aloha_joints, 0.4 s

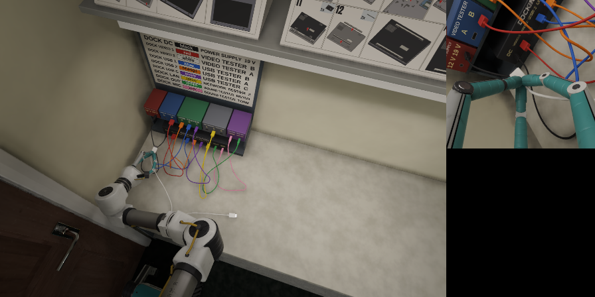R joints 69 9 -112 96 4 -82 -70, 656 133 121, 87 4 -49, -49 -2 -87, 0, tips 0 -3 201, 5 4 201, -5 4 201. Torso joints 469. Base. Camera 300 -313 1097, 44 15 -88, 34 -94 1
[1.209, 0.153, -1.951, 1.675, 0.065, -1.438, -1.225, 0.00, 0.000, -0.003, 0.201, 0.005, 0.004, 0.201, -0.005, 0.004, 0.201, 0.469, 0.000, 0.000, 0.000]

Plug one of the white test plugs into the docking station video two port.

[1.223, 0.113, -1.951, 1.417, 0.091, -1.227, -1.240, 0.00, 0.000, 0.006, 0.197, -0.005, -0.002, 0.197, 0.006, -0.004, 0.197, 0.470, 0.000, 0.000, 0.000]
